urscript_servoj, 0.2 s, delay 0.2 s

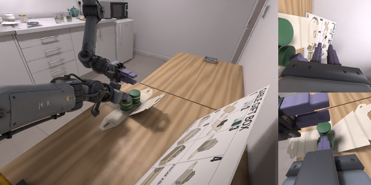R joints -6 33 -77 101 27 -15 13, 232 18 80, 58 60 -56, 72 -69 0, 0. L joints 10 37 -103 90 61 18 -56, 268 38 155, 72 -70 0, 0 0 100, 21. Torso joints 678. Base. Camera 192 -498 451, 16 81 -56, 99 -16 6
servoj([-0.1124, 0.5788, -1.3366, 1.7613, 0.4706, -0.2569, 0.2340]) # right
rq_move(255) # right
servoj([0.1814, 0.6456, -1.8030, 1.5712, 1.0705, 0.3186, -0.9729]) # left
rq_move(199) # left
set_torso([0.678])
set_base([0.000, 0.000, 0.0000])

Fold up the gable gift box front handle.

servoj([-0.1123, 0.5760, -1.3368, 1.7531, 0.4669, -0.2648, 0.2354]) # right
servoj([0.1750, 0.6695, -1.8113, 1.5936, 1.0742, 0.3182, -0.9852]) # left
rq_move(182) # left
set_base([0.000, 0.000, 0.0001])
